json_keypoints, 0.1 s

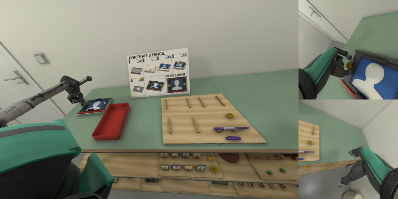R 532 -199 242, 0 0 -100, 100 0 0, 96, tips 15 -12 123, 21 106 124, 4 106 125, -13 107 122, -28 104 102. L 249 809 41, 0 0 -100, 8 -100 0, 7, tips -2 -31 124, 30 -62 125, 7 -45 69, -10 -42 62, -21 -40 56. Base. Head 41 26. Camera 167 60 409, 56 59 -58, 64 -76 -14
{"right": {"points": [532.2, -198.7, 361.7, 473.9, -198.7, 241.8, 589.9, -198.7, 241.6], "thumb": [15.0, -12.0, 123.1], "index": [21.1, 105.7, 124.2], "middle": [4.0, 106.2, 125.3], "ring": [-12.5, 106.7, 121.6], "little": [-28.2, 104.4, 102.2]}, "left": {"points": [249.3, 809.3, 161.3, 250.3, 795.8, 41.3, 248.2, 822.8, 41.3], "thumb": [-1.7, -31.3, 123.8], "index": [30.2, -61.7, 125.1], "middle": [6.9, -45.0, 69.4], "ring": [-9.6, -42.1, 61.9], "little": [-21.4, -40.4, 55.5]}, "base": [0.0, 0.0, 0.000], "head": [0.715, 0.460]}

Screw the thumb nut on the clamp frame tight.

{"right": {"points": [532.3, -198.9, 361.6, 474.0, -198.8, 241.7, 590.0, -198.8, 241.5], "thumb": [14.9, -11.9, 123.1]}, "left": {"points": [249.1, 809.1, 161.5, 250.6, 790.4, 41.5, 247.5, 827.9, 41.5], "thumb": [12.7, -23.6, 123.9], "index": [16.9, -68.9, 125.1], "middle": [6.8, -45.1, 68.7], "ring": [-9.7, -42.0, 61.2], "little": [-21.1, -40.5, 55.6]}, "base": [0.0, -0.1, 0.000], "head": [0.713, 0.460]}
